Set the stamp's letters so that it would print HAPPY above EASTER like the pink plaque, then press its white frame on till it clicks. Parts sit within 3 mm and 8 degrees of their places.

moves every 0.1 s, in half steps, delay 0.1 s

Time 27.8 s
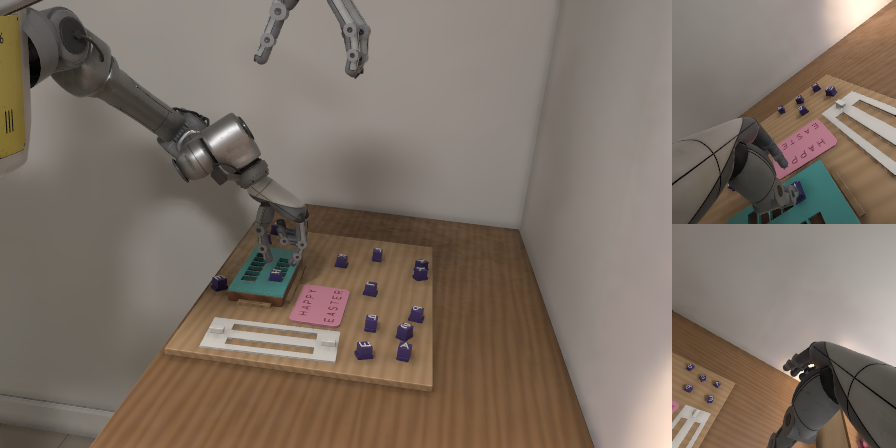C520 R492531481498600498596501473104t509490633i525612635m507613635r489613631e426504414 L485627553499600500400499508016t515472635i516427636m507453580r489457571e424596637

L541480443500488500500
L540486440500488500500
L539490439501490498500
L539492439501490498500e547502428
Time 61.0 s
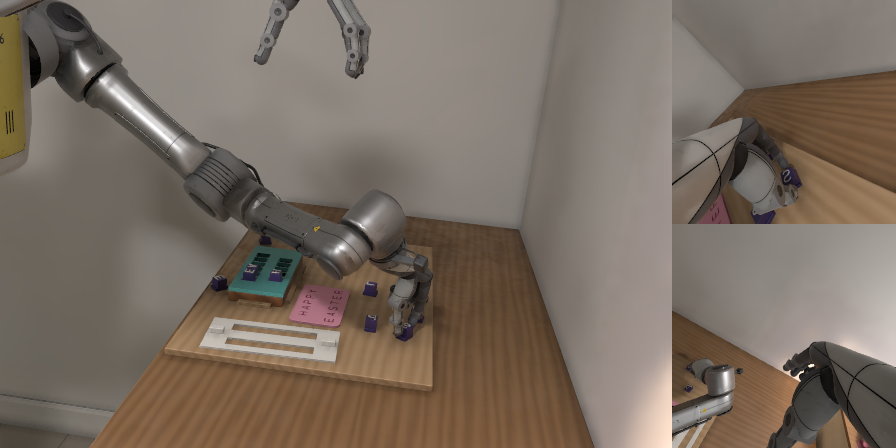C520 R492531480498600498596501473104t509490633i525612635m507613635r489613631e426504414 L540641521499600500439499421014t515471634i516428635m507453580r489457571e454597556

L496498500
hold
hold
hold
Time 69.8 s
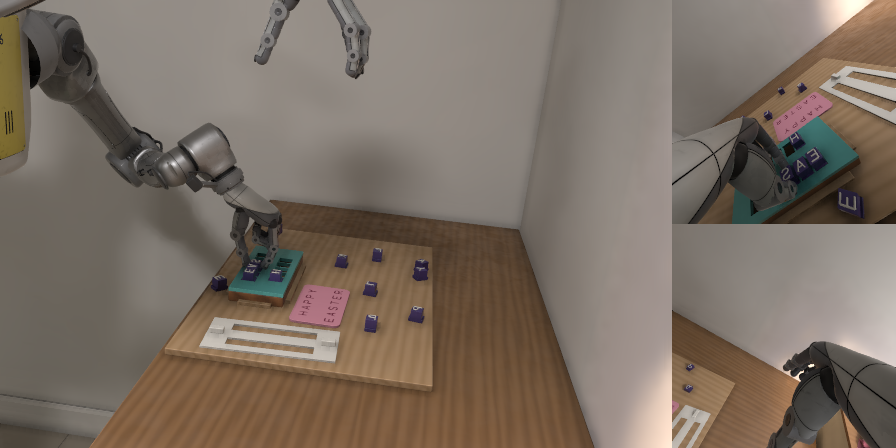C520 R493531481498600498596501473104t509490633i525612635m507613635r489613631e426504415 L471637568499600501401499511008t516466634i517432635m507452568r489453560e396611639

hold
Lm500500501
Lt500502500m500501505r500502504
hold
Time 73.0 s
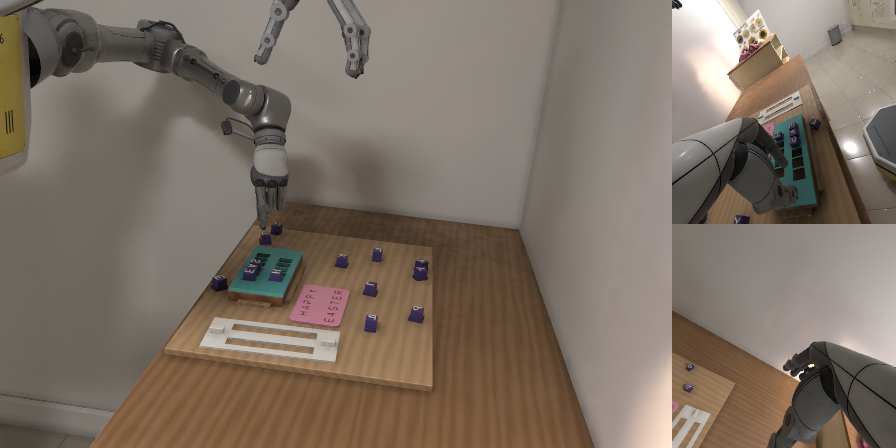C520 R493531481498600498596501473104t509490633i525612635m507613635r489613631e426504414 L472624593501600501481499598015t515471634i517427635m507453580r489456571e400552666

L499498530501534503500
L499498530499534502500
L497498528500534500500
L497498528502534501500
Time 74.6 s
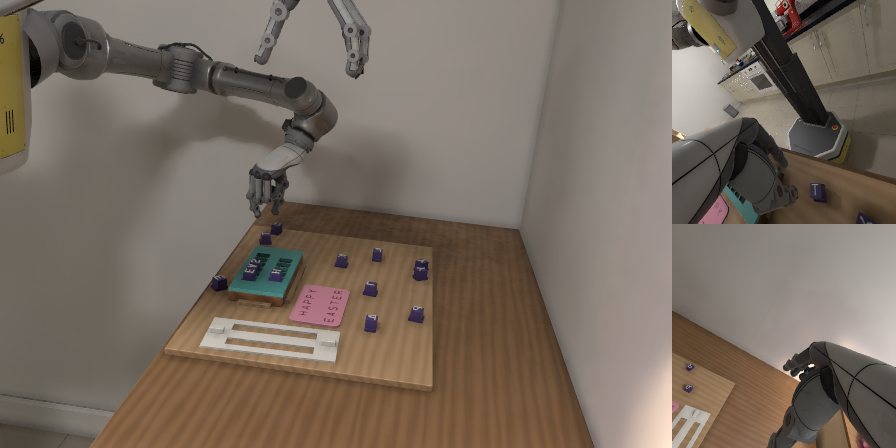C520 R493531481498600498596501473104t509490633i525612635m507613635r489613631e426504414 L473626614501600499575500566015t515471634i517427635m507453580r489456571e414562659

L498506511502534501500e526498488
L497508510503534499500e527486490
L497508510503532499500e524484491
L496508507500532500500e525486489
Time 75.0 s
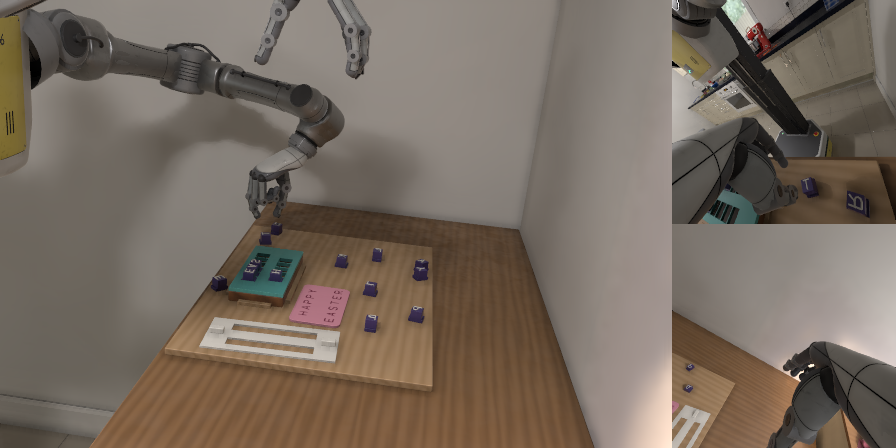C520 R493531481498600498596501473104t509490633i525612635m507613635r489613631e426504414 L473629617501600500589499545015t515471634i517427635m507453580r489456571e418562657

L497508505500532500500e523490488
L497514505501528498500e518498490
L497522505501520498500
L495526504e510514492
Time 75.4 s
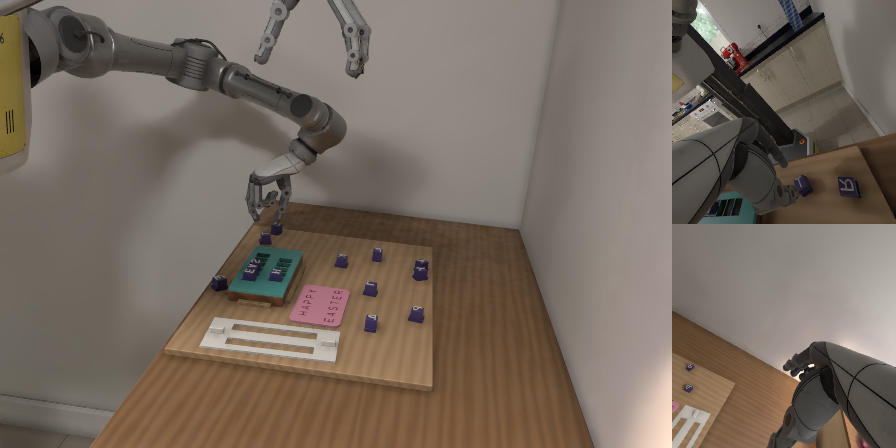C520 R493531481498600498596501473104t509490633i525612635m507613635r489613631e426504414 L473632619501600500597499524015t515471634i517427635m507453580r489456571e422559655

L496524502
L497512501
hold
hold
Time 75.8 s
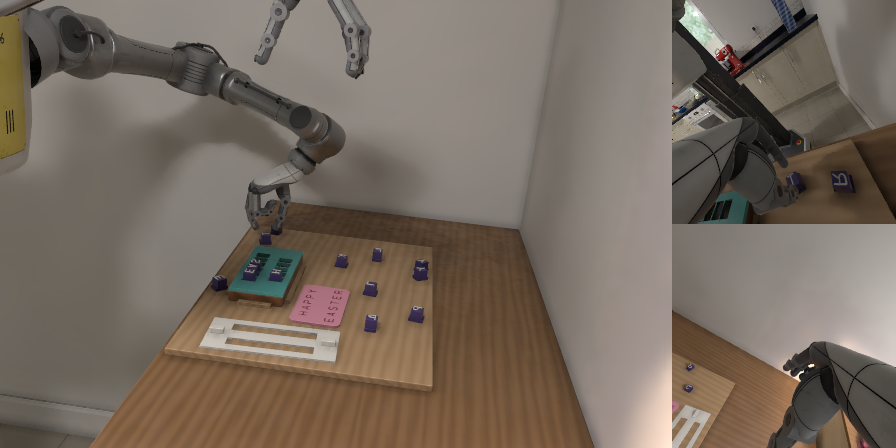C520 R493531481498600498596501473104t509490633i525612635m507613635r489613631e426504414 L473636619501600500597499522015t515471634i517427635m507453580r489456571e423561655

L498498499
L499502497500502500500
L498508496
L496510495
L498508496
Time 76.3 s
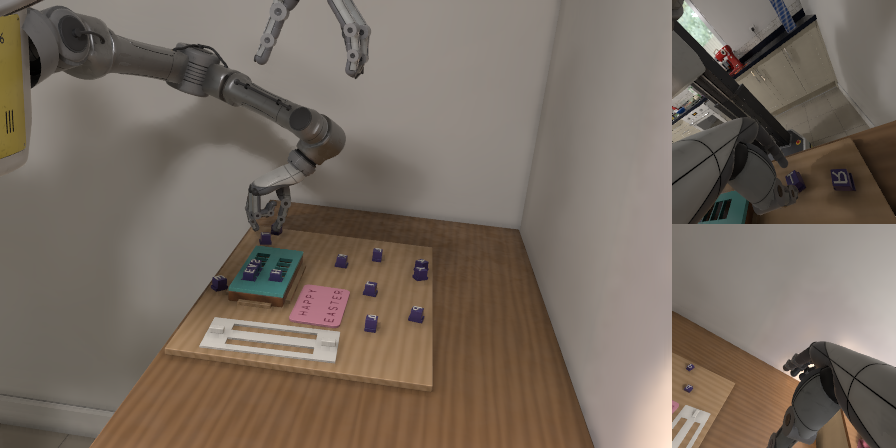C520 R493531481498600498596501473104t509490633i525612635m507613635r489613631e426504414 L473637619501600500598499522015t515471634i517427635m507453580r489456571e423562654

L498508496
L497508498
L497508498
L498508499
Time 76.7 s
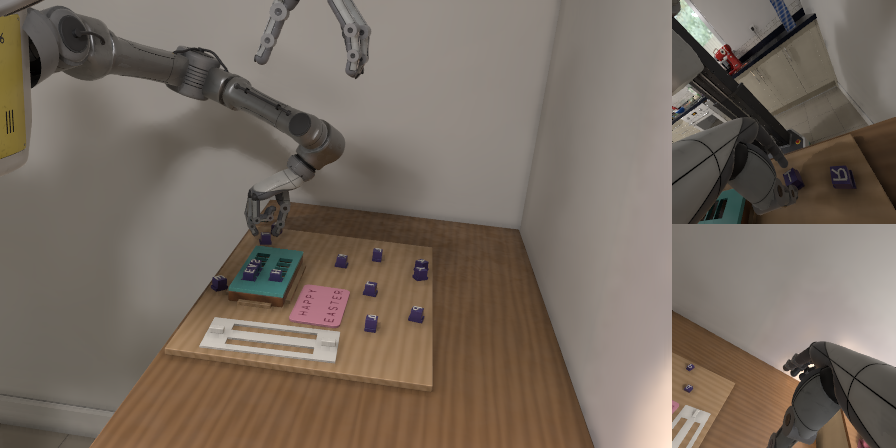C520 R493531481498600498596501473104t509490633i525612635m507613635r489613631e426504414 L473640619501600500598499522015t515471634i517427635m507453580r489456571e423563654

L498508499
hold
hold
Lt500499500i499499500
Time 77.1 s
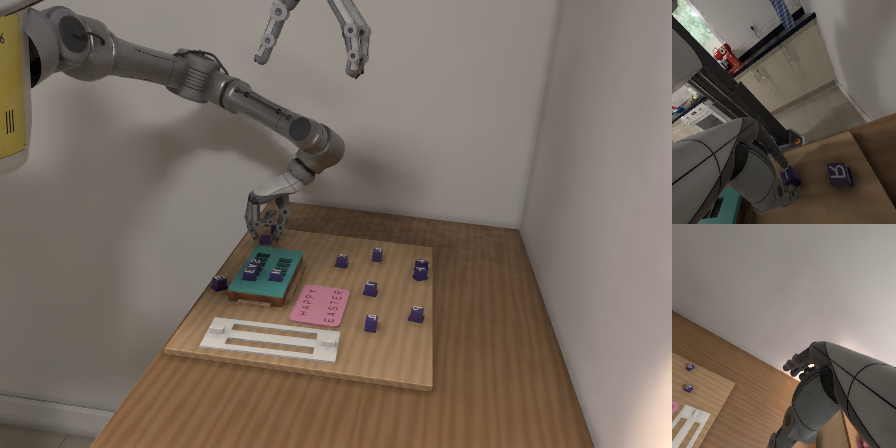C520 R493531481498600498596501473104t509490633i525612635m507613635r489613631e426504414 L473642618501600500598499522015t515471634i517427635m507453580r489456571e423565653

Lt501496500i500502500
Lt501495500i500504500
Lt501495500
Lt501496500i500504500
Lt501496500i500504500
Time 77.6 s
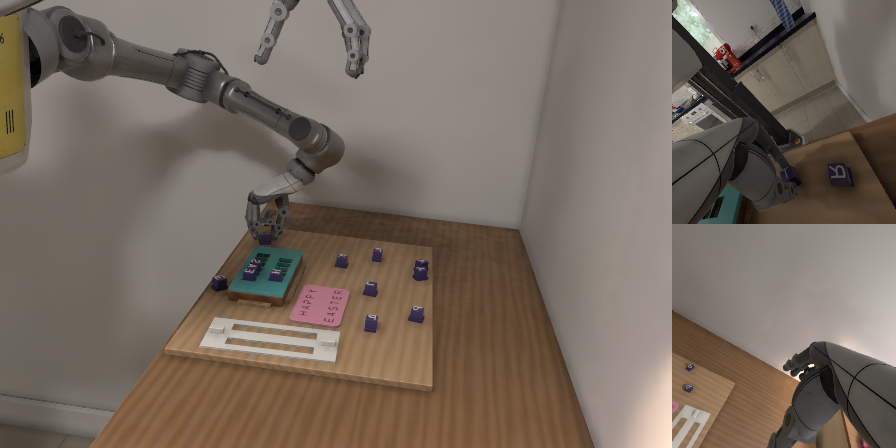C520 R493531481498600498596501473104t509490633i525612635m507613635r489613631e426504414 L473642618501600500598499522009t516467634i517430635m507453580r489456571e423564653

Lt501496500i500504500
Lt500498499i500503499
Lt501493498i501506498m500500498r500500498
Lt501489496i502510496m500500496r500500497
Lt501489497r500500497
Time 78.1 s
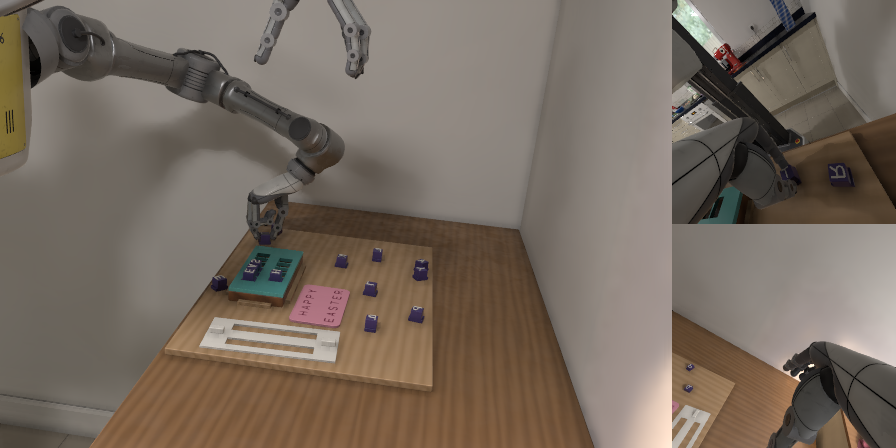C520 R493531481498600498596501473104t509490633i525612635m507613635r489613631e426504414 L473642618501600500598499522006t516465634i517432635m507453580r489456570e423564653

Lt501489497i501510497m500500497r500500497
L498492499t501490497m500500497r500500497
L500480500t501490497m500500497r500500497
L498464499t501490497m500500497r500499497
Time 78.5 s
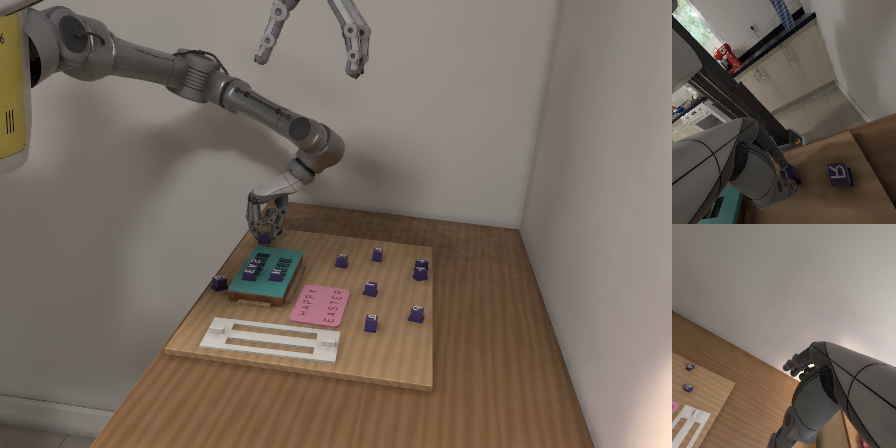C520 R493531481498600498596501473104t509490633i525612635m507613635r489613631e426504414 L473641619501600500598499522005t516464634i517432635m507453575r489456566e423564653

L496452495500498500500t501490497m500500497r500499497e507468504
L496454491500488500500t501490497m500500497r500499497e510458503
L499466490500476500500t501490497m500500497r500499497
L499476490500468500500t501490497m500500497
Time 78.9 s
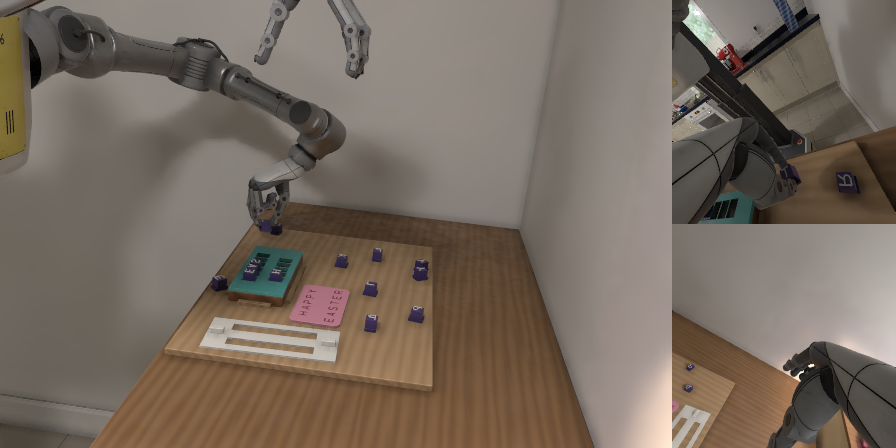C520 R492531481498600498596501473104t509490633i525612635m507613635r489613631e426504414 L473633618501600500597499525005t516464634i517432635m507453571r489455562e424557655

L497480489500466500500t500490497m500499498r500499499
L497480486500466500500t500490497m500499498r500499499
L496482484498466499500t500490497
L495484481497466501500t500490497
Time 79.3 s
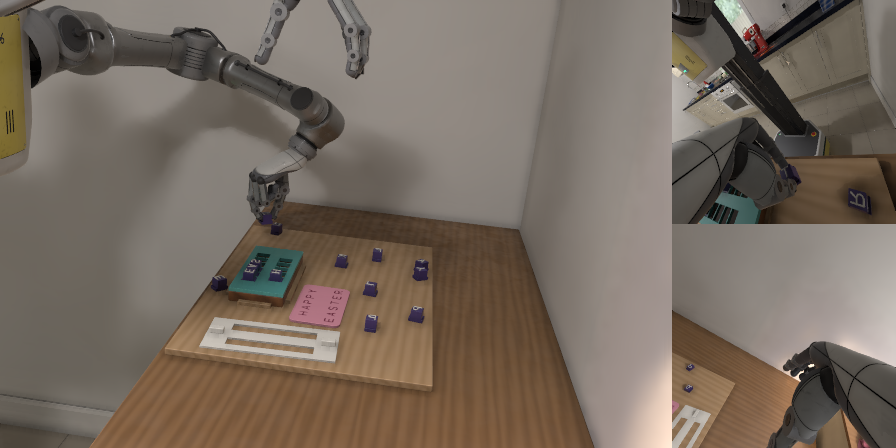C520 R493531481498600498596501473104t509490633i525612635m507613635r489613631e426504414 L473628616501600501588499548005t516464634i517432635m507452568r489454560e421552657

L498484480499466502500t500490497
L499486478500466500500t500490497
L497486477500466500500t500490497
L496486475498466499500t500490497
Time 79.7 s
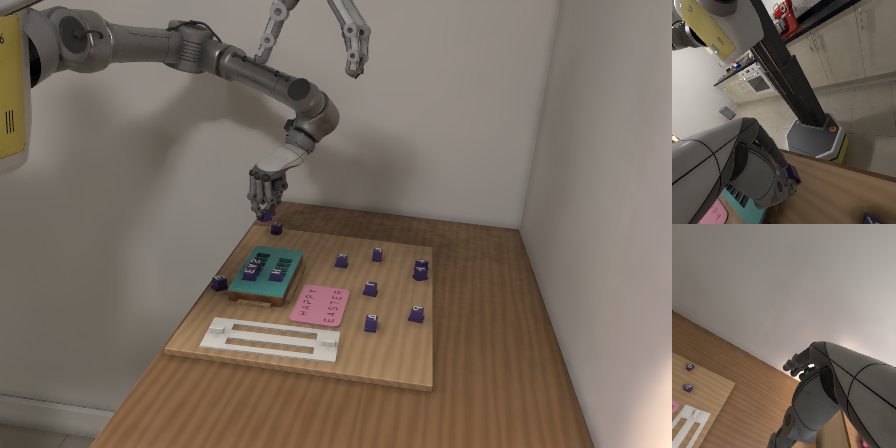C520 R493531481498600498596501473104t509490633i525612635m507613635r489613631e426504414 L473626612500600501572499569006t516464634i517432635m507452568r489454560e419549659

L496488472498466499500t500490497
L496490472498466499500t500490497
L499490471498466499500t500490497
L500492469500466500500t500490497
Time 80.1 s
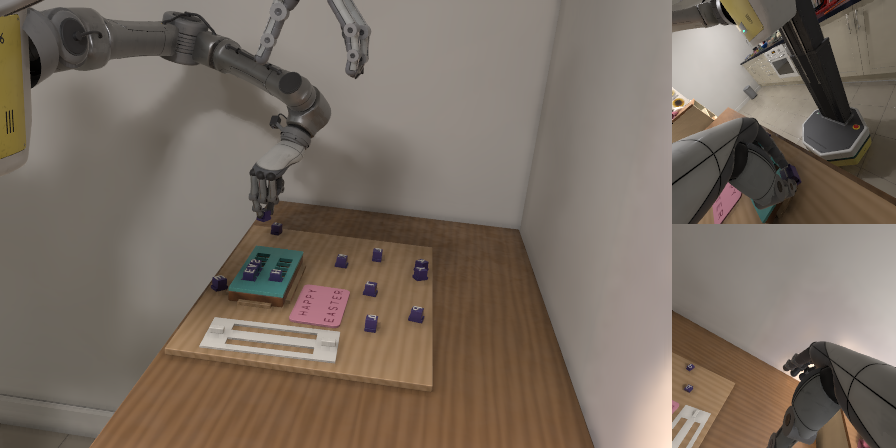C520 R492531481498600498596501473104t509490633i525612635m507613635r489613631e426504414 L473624606500600501552499585006t516464634i517432635m507452568r489454560e415545660

L498492468500466500500t500490497
L496492467499466497500t500490497
L497492470499466497500t500490497
L497492470498466499500t500490497
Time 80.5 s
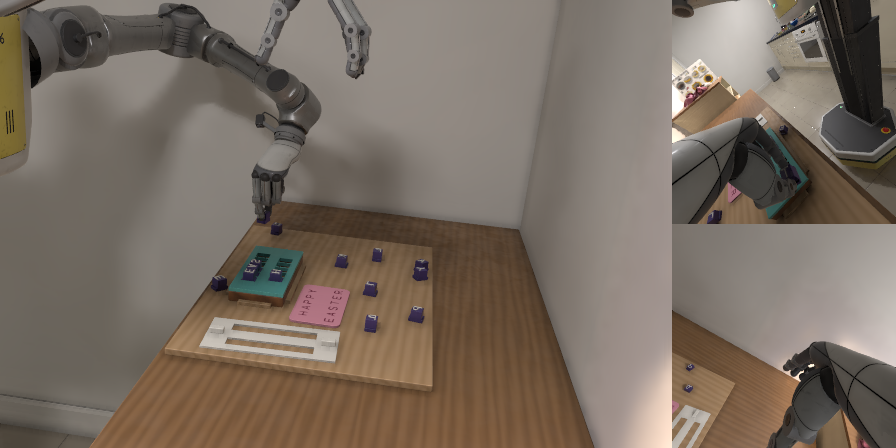C520 R493531481498600498596502473104t509490633i525612635m507613635r489613631e426504414 L473622599500600501528499596006t516464634i517432635m507452568r489454560e413541661

L497492470498466499500t500490497
L497494470499466497500t500490497
L497496470501466498500t500490497
L496496472500466500500t500490497
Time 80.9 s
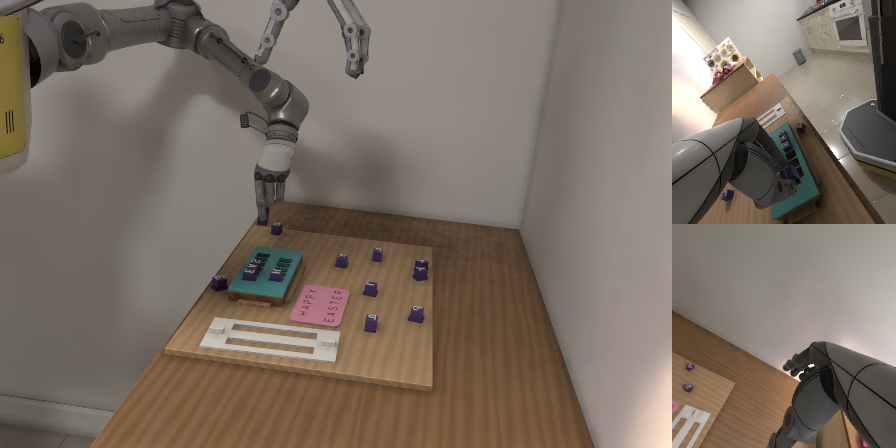C520 R493531481498600498596501473104t509490633i525612635m507613635r489613631e426504414 L473621593500600501503499600006t516464634i517432635m507452568r489454560e411536662

L496496472498466499500t500490497
L496498475499466497500t500490497
L496498475501466498500t500490497
L498498476501466498500t499490497
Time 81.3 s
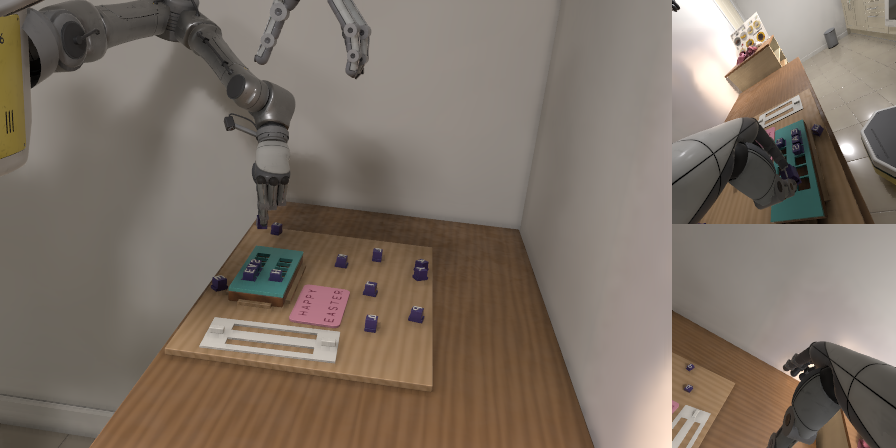C520 R493531481498600498596502473104t509490633i525612635m507613635r489613631e426504414 L473621588499600501477499597006t516464634i517432635m507452568r489454560e409532662

L498498476499466497500t499490497
L495498476499466497500t499490497
L495500476501466498500t499490497
L496502479501466498500t499490497
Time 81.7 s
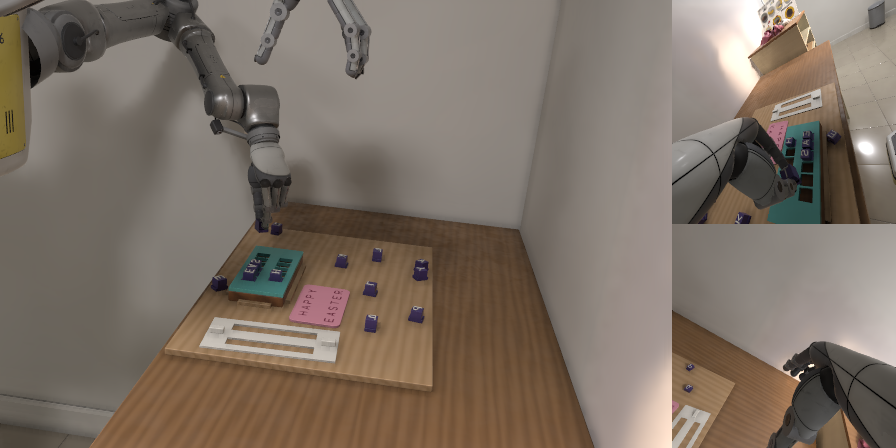C520 R493531481498600498596502473104t509490633i525612635m507613635r489613631e426504414 L473621583499600501453498588005t516464634i517432635m507452568r489454560e408533663

L497502482499466497500t499490497
L497502482498466499500t499490497
L496502484500466500500t499490497
L498502485501466498500t499490497
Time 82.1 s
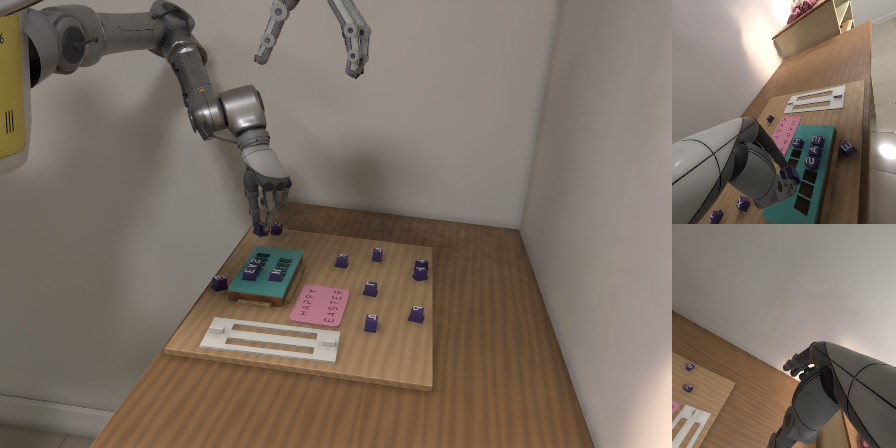C520 R493531481498600498596502473104t509490633i525612635m507613635r489613631e426504414 L472621578499600501432498573005t516464634i517432635m507452567r489454560e406544664

L499504486501466498500t499490497e499568495
L498504487501466498500t499490497
L497504489501466498500t499490497
L496504491500466500500t499490497
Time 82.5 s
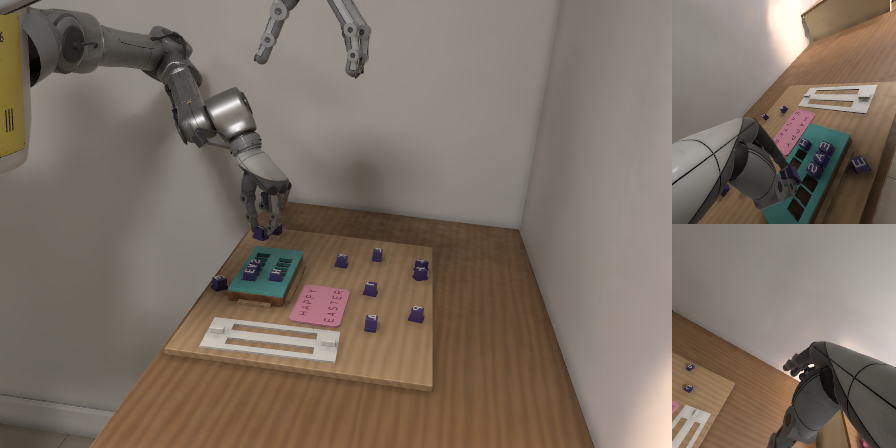C520 R493531481498600498596501473104t509490633i525612635m507613635r489613631e426504414 L473623576499600501415498553005t516464634i517432635m507452567r489454560e405558663

L497504493500466500500t499490497
L497506493501466498500t499490497
L497508493503466499500t499490497
L497512493502470501500t499490497
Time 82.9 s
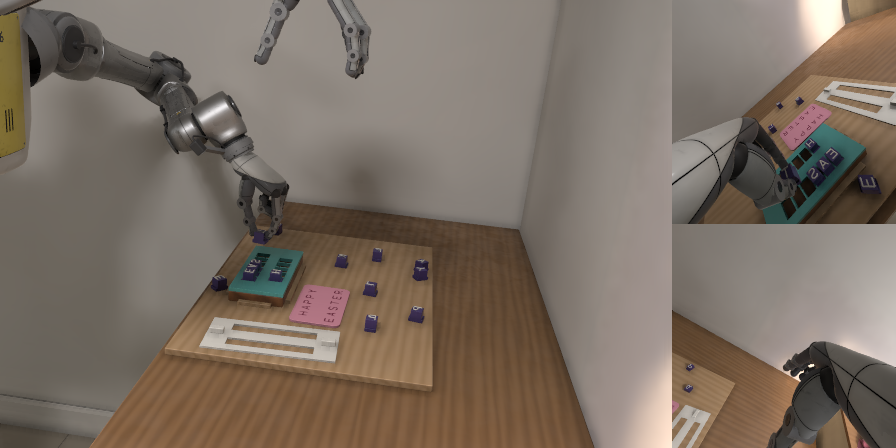C520 R493531481498600498596501473104t509490633i525612635m507613635r489613631e426504414 L473624574499600500404499529005t516464634i517432635m507452567r489454560e405571660

L499516495502478501500t499490497
L498522496502486501500t499490497
L497524498t499490497
L497518498501500498500t499490497
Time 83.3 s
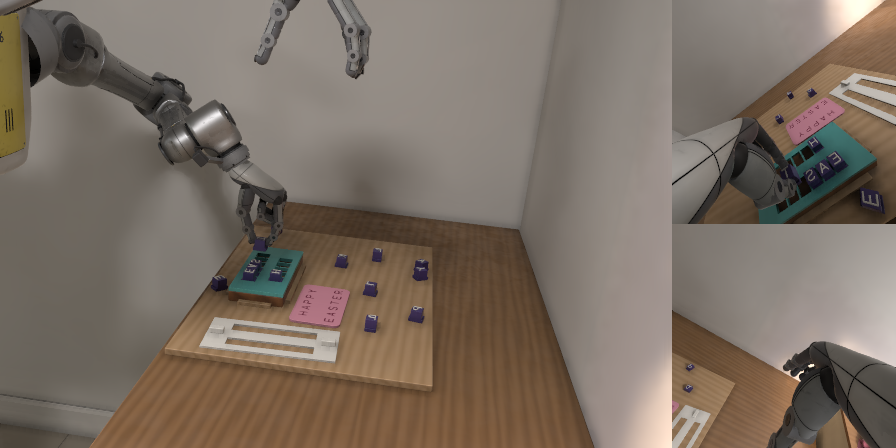C520 R493531481498600498596501473104t509490633i525612635m507613635r489613631e426504414 L473628573498600500401498511005t516464634i517432635m507452567r489454560e406581655

Lt498490497
Lt498490497i502511497
Lt498490497
Lt498490497
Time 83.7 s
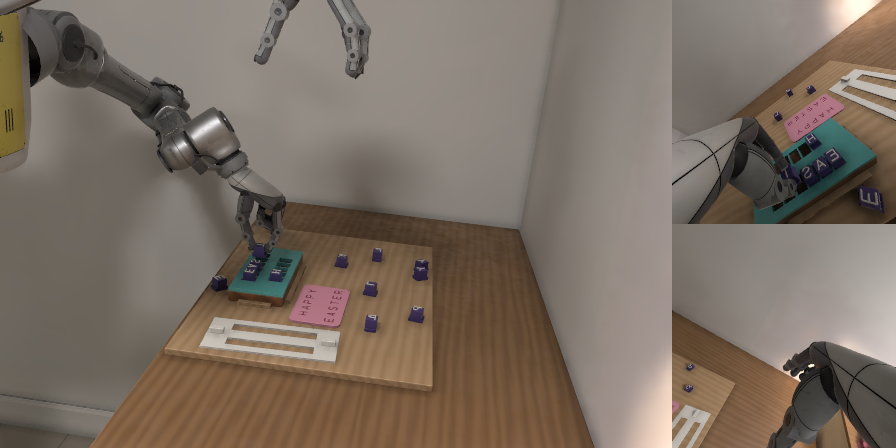C520 R492531481498600498596501473104t509490633i525612635m507613635r489613631e426504414 L472630573499600500401499511005t516464634i517433635m507452567r489454560e405583655

L496502500t498490497
L493508503500502500500t498490497
L493510503t498490497
L497512501500502500500t498490497i501510497
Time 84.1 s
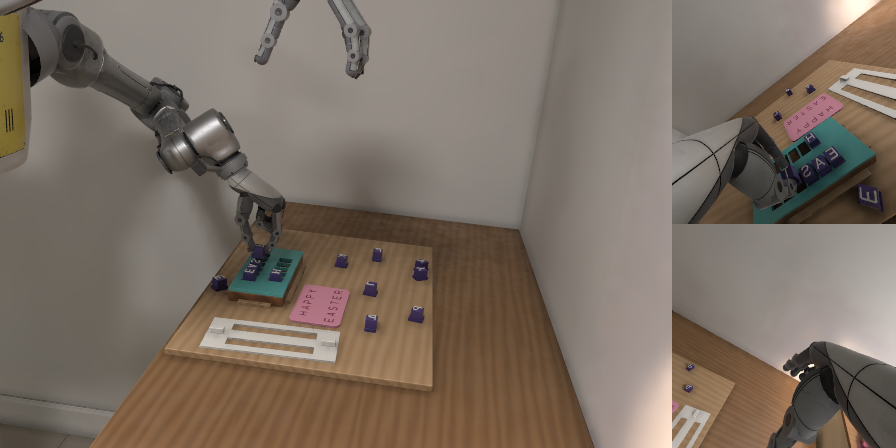C520 R493531481498600498596501473104t509490633i525612635m507613635r489613631e426504414 L472631574499600501401499512005t516464634i517433635m507452567r489454560e404583655

L498512499t498490497
L497510498t498490497
L497508498t498490497
Lt498490497
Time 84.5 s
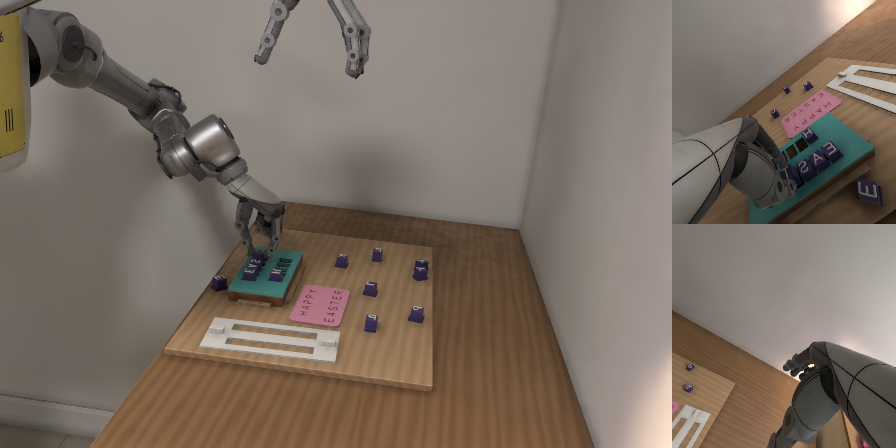C520 R493531481498600498596501473104t509490633i525612635m507613635r489613631e426504414 L472634574499600500401498513005t516464634i517433635m507452567r489454560e403585655

Lt498490497
Lt498490497
Lt498490497
Lt498490497
Lt498490497
L497500498t498490497
L497502498t498490497
Lt498490497
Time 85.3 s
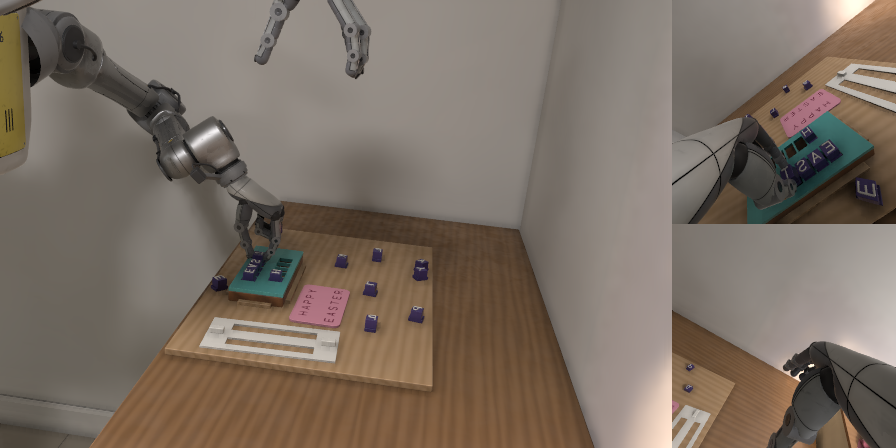C520 R493531481498600498596501473104t509490633i525612635m507613635r489613631e426504414 L472635574499600500401499513005t516464634i517433635m507452567r489454560e403585655

L498500499t498490497
L498502499t498490497
Lt498490497
L497500498t498490497
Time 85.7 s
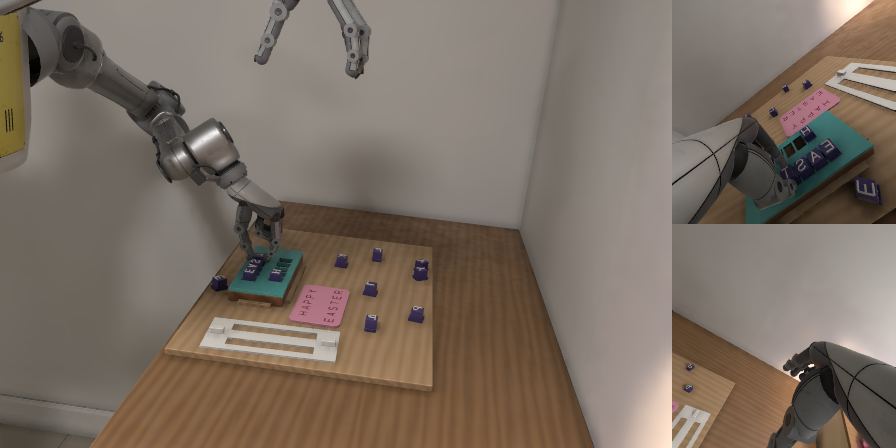C520 R493531481498600498596501473104t509490633i525612635m507613635r489613631e426504414 L472636574499600500401498513005t516464634i517433635m507452567r489454560e403586654

L497502498t498490497
Lt498490497
L498500499t498490497
Lt498490497
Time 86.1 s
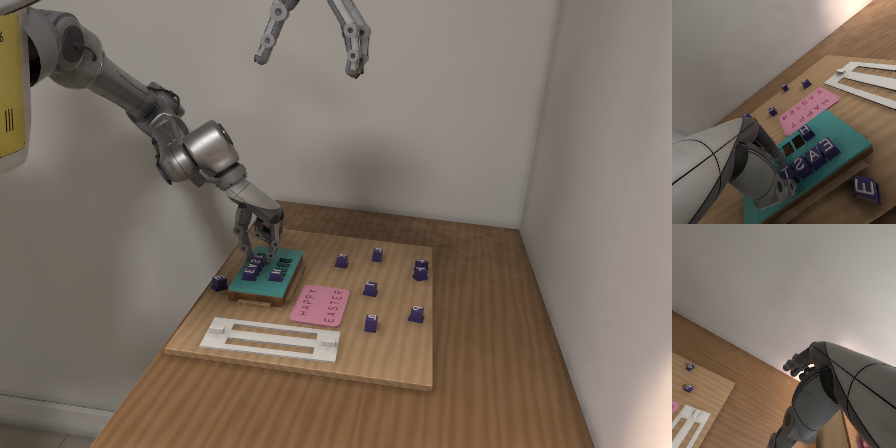C520 R493531481498600498596501473104t509490633i525612635m507613635r489613631e426504414 L472637574499600500401498513005t516464634i517433635m507452567r489454560e403586654

Lt498490497
Lt498490497
Lt497490497
Lt498490497
Lt499495499i501505499
Lt500501500i500499500
hold
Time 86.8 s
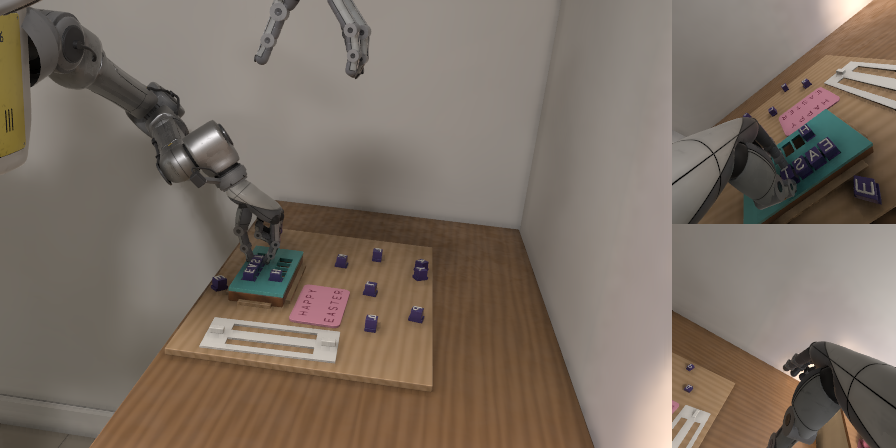C520 R493531481498600498596501473104t509490633i525612635m507613635r489613631e426504414 L472637574499600500401499513006t516464634i517432635m507452567r489454560e403586654

Li500499500
Lt500501500i500499500
Li500499500
Lt500503500i500497500
Li500498500
Lt500504500m500501505r500502504
Lm500501506r500501505
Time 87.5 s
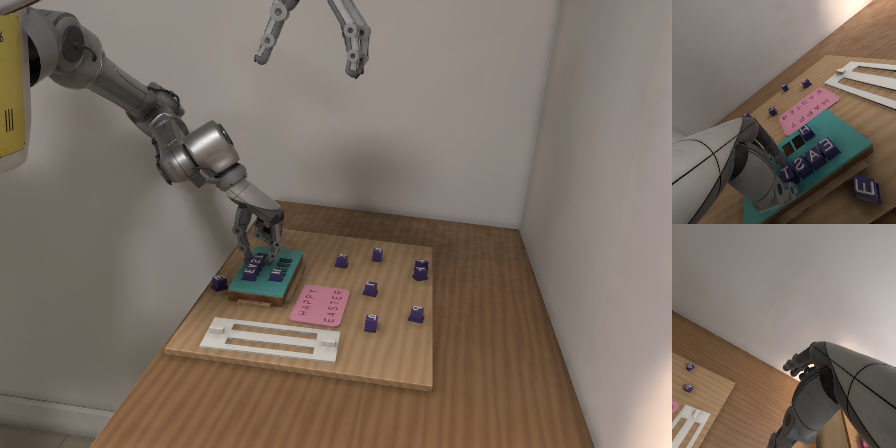C520 R493531481498600498596501473104t509490633i525612635m507613635r489613631e426504414 L472637574499600500401499513012t515468634i517428635m507452568r489454560e403586654

Lm499500508r500501507
Lt500501500m499500505r500501506
Lm499499504r500501505
Lm500500502r500501504
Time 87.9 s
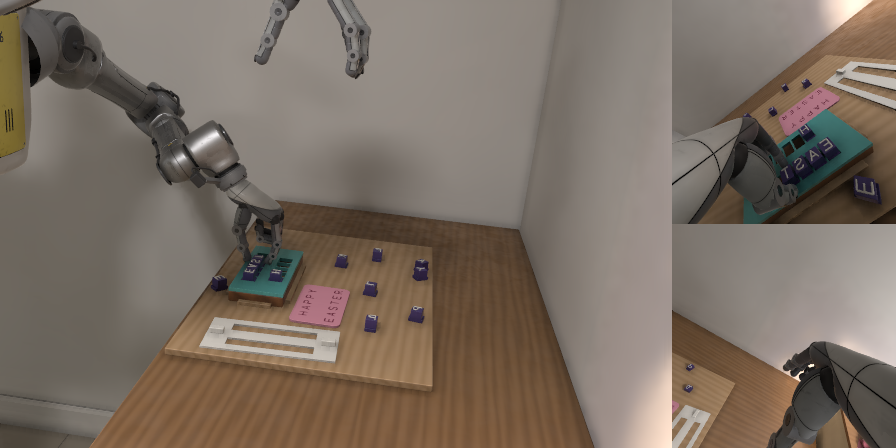C520 R493531481498600498596501473104t509490633i525612635m507613635r489613631e426504414 L472637574499600500401499513014t515470634i517428635m507453576r489456568e403586654

Lm500500502
Lm500500502
Lm500500502
L498492499m500500502
L497480498
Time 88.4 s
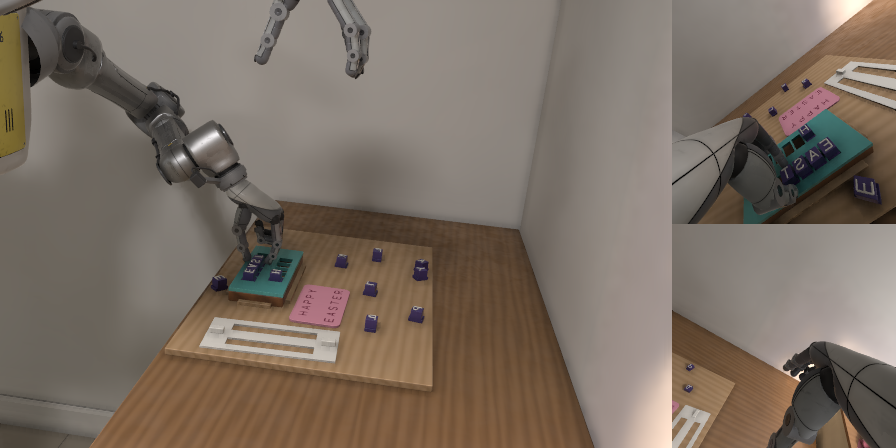C520 R493531481498600498596501473104t509490633i525612635m507613635r489613631e426504414 L472637574499600500401498513014t515471634i517428635m507453579r489456571e403586654

L495466497500502500500e516478507
L493456496500504500500m500500501
L494460494500514500500
L496472495500526500500
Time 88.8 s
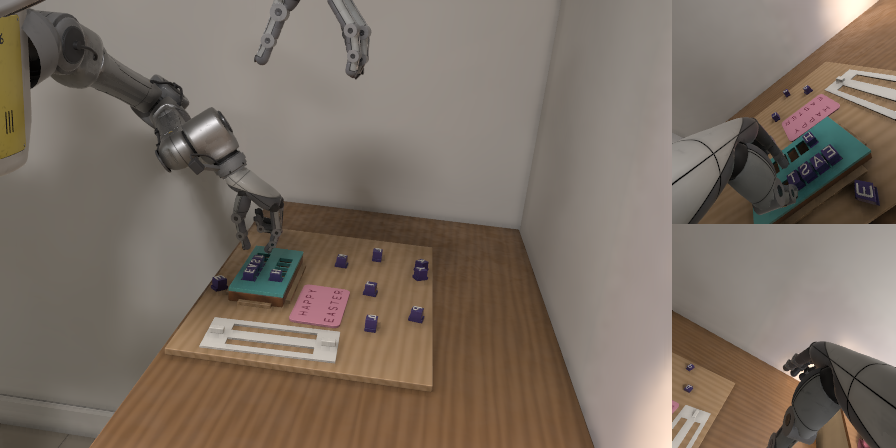C520 R493531481498600498596501473104t509490633i525612635m507613635r489613631e426504414 L471629573499600500401499516014t515471634i517428635m507453580r489456571e405582656

L494484494500532500500
L492488493500534500500
L492488493500534500500
L491488492498534499500
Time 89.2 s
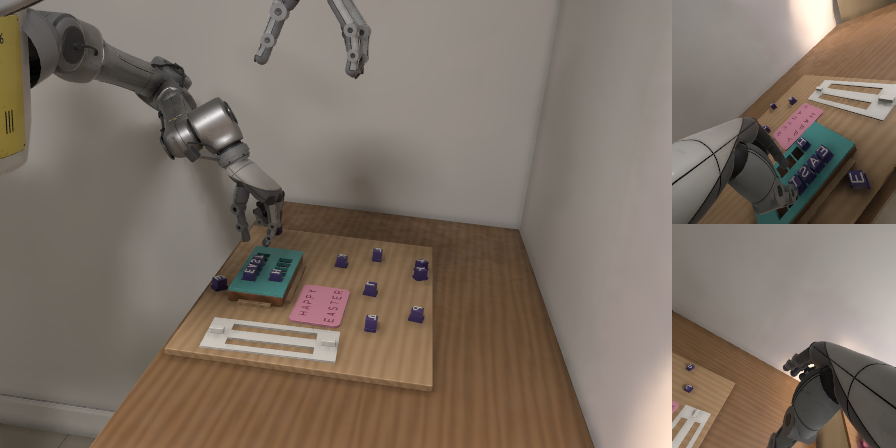C520 R493531481498600498596501473104t509490633i525612635m507613635r489613631e426504414 L470626572499600501408498539014t515471634i517428635m507453580r489456571e405572660

L491490492497534501500
L489492491499534502500
L490492489500534500500
L491492488498534499500
